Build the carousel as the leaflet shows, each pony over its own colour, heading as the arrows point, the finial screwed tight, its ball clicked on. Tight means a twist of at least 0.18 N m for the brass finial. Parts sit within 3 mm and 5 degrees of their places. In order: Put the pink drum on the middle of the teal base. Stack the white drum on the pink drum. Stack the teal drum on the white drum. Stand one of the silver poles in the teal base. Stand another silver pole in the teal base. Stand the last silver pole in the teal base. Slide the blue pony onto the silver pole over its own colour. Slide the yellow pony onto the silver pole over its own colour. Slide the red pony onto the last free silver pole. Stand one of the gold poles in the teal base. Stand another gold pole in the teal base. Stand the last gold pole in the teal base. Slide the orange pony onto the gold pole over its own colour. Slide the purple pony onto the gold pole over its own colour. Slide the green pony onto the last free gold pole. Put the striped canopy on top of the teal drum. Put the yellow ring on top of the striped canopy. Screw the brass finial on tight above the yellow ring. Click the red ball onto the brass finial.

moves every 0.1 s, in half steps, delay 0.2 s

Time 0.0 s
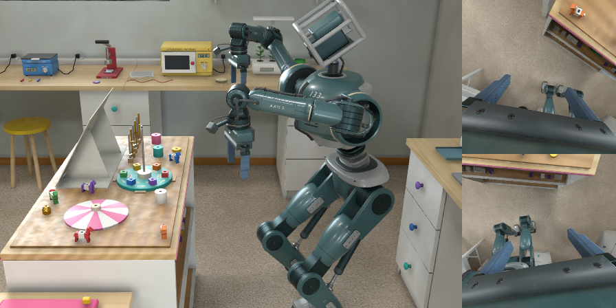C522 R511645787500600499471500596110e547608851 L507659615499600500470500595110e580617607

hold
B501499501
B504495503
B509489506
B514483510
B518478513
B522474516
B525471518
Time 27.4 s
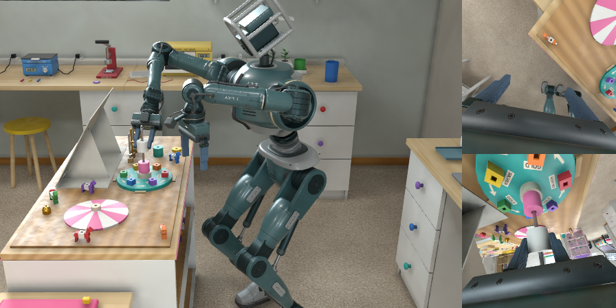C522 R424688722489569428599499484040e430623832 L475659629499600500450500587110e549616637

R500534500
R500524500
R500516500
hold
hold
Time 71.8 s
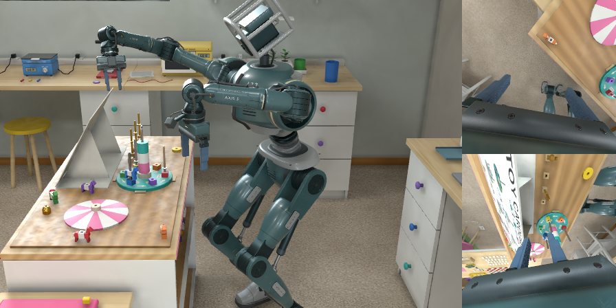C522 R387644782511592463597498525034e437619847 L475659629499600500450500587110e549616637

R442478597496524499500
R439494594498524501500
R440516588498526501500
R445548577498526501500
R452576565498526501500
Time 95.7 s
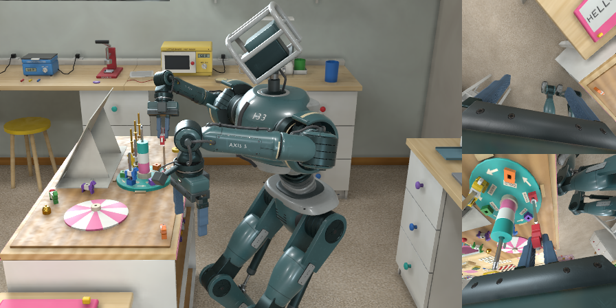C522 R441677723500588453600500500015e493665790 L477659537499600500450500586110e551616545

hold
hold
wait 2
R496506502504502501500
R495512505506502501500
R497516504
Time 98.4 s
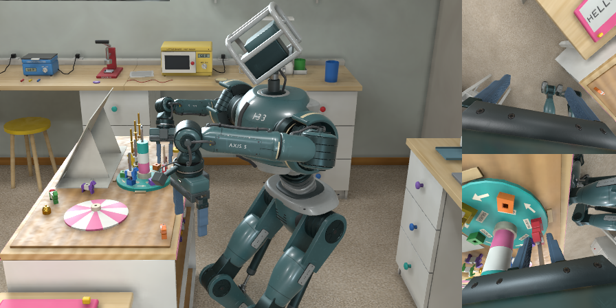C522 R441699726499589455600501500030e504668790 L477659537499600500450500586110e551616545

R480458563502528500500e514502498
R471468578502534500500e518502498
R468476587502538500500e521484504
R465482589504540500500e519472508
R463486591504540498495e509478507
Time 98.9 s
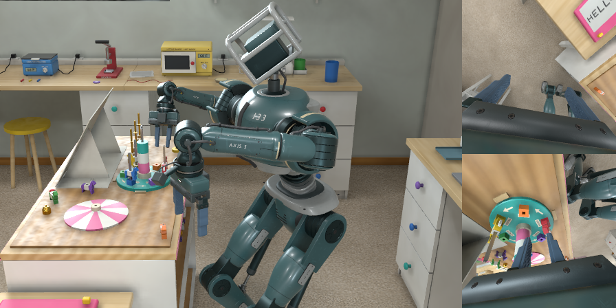C522 R435687744487590458597501474030e508668790 L477659537499600500450500586110e551616545

R461488591504538498500e499488504
R461492593504538498500e497490504
R463494591504538500500e495486505
R463494591504538500500e488490503
R463492591504538498500e484488504
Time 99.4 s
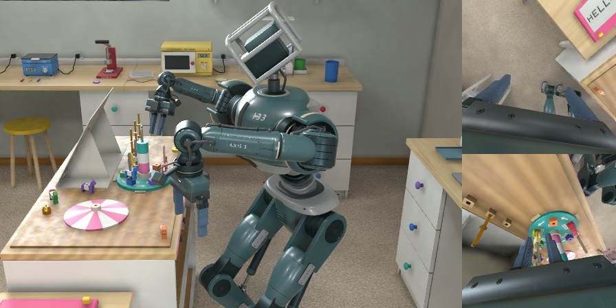C522 R426684765477591465584501445025e508663791 L477659537499600500450500586110e551616545

R463492593504540498500e480486504
R463494593504540498500e478486505
R463494593504540498500e472482505
R463492593502538498500e468482504
R463492593502538498500
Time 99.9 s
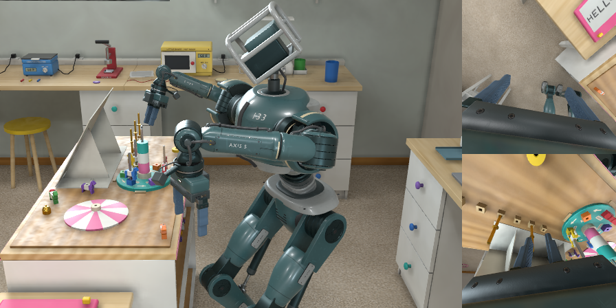C522 R415682792468592478557501418025e502660793 L477659537499600500450500586110e551616545

R463492593504540498500
R463492593504540498500
R465494593504538498500e449476498
R465496591502538498500e441476495
R468498583502536498500e442478491
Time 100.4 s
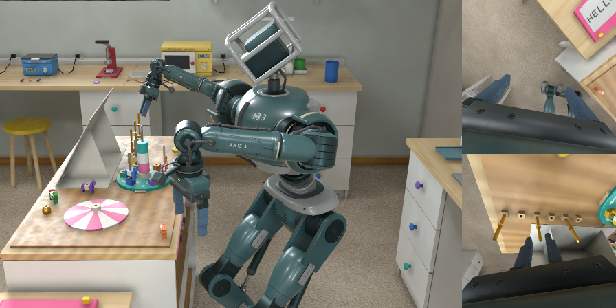C522 R406680814464593490528500404025e491653793 L477659537499600500450500586110e551616545

R472502570504530498500
R482506549504522500500
R490510529502514500500
R494508515
hold
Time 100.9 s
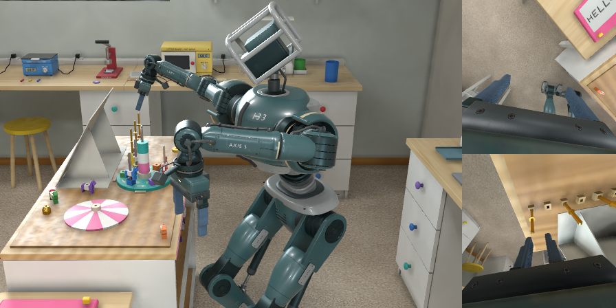C522 R399681832464593500501500400025e480648791 L477659537499600500450500586110e551616545

hold
hold
R500500502
hold
hold
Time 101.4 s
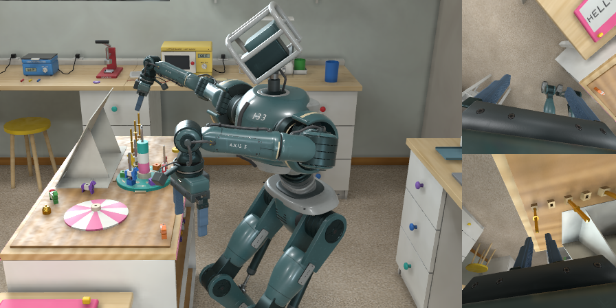C522 R399681832464593500501501400025e479648791 L477659537499600500450500586110e551616545

hold
R500516500
R498532500
R498542500
R498540500
R500532500
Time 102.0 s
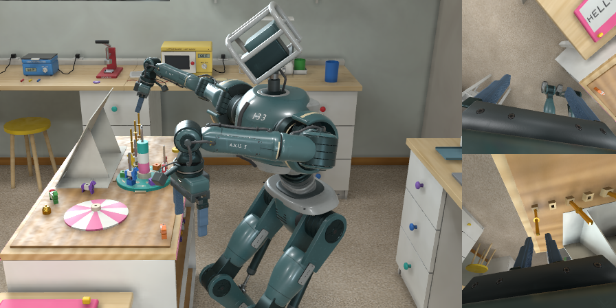C522 R398687832465593500501501400025e480649791 L477659537499600500450500586110e551616545

R500522500
R500510500
hold
hold
R500500502502500500475
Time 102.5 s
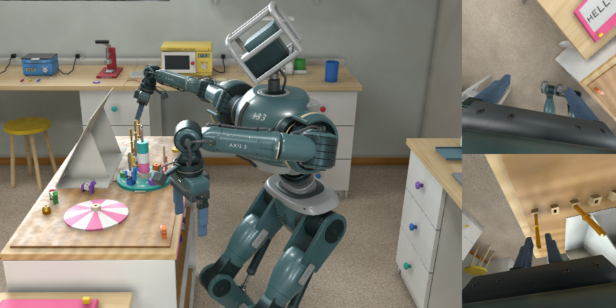C522 R398692832464593500501500400025e481650791 L477659537499600500450500586110e551616545

hold
hold
hold
hold
hold
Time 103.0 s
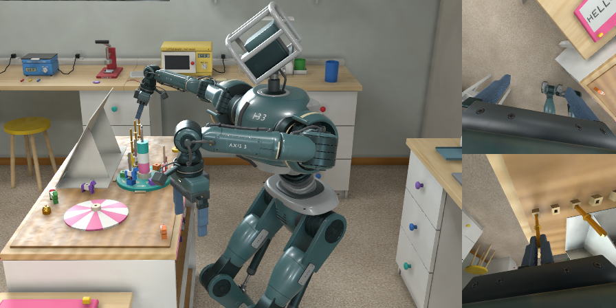C522 R398691833464593501501501400006e481650791 L477659537499600500450500586110e551616545

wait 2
R500482500
R501466496
R504458483500496500500
R510464467500488500500e519510504
R520472437498478498500
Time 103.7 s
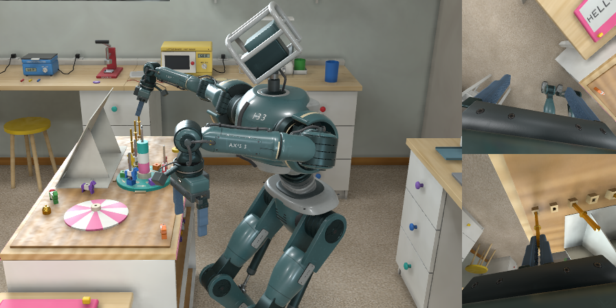C522 R399686831464593501502501400006e481648791 L477659537499600500450500586110e551616545

R527482408498470500500
R533490393500466500500
R537492389498464500500e555526503
R536494387498462498500e542524501
R536494387498462498500e534518500
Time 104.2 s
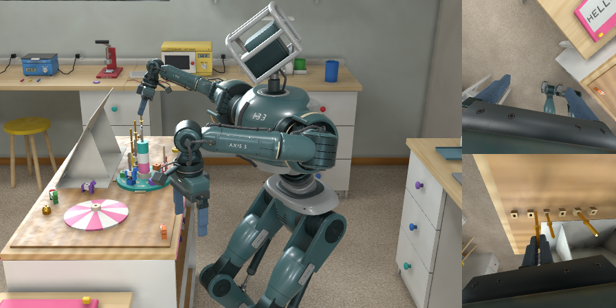C522 R406681809465593493527502404006e495654793 L477659537499600500450500586110e551616545

R536496387498464498500e530516498
R536494387498464498500e524516497
R536496387498464498500e518510498
R536496387498464498500e512508499
R536496387498462498500e506506499
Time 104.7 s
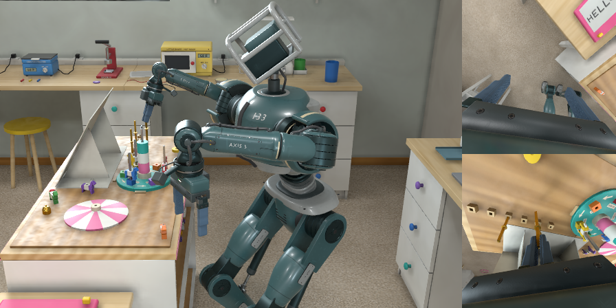C522 R416680780470594482556502417006e502658793 L477659537499600500450500586110e551616545

R536494387498462500500e498506498
R537496389498464500500e494502499
R535498393498466498500e488496501
R529502408498470498500e482498500
R525506424498476498500
